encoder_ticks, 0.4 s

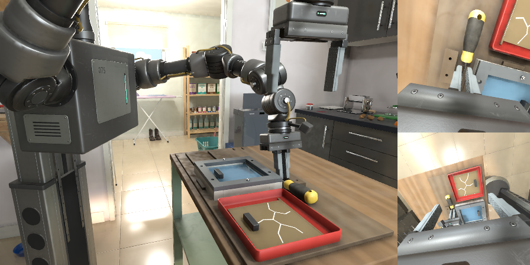R joints 138 10 -145 71 -67 58 27, 602 -246 1204, 0 1 -100, -92 -39 0, 110. L joints 101 -4 -116 60 -57 22 97, 639 -21 943, 10 -21 -97, -90 -44 0, 11. Torso joints 730. Base. Camera 474 -670 1216, -12 97 -23, 99 12 0
3616,2159,404,2855,1291,2707,2351,110,3195,2001,729,2733,1395,2294,3149,11,730,0,0,2048

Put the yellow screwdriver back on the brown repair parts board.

3615,2159,403,2855,1291,2707,2351,110,3287,2016,743,2760,1355,2362,3161,11,730,0,0,2048
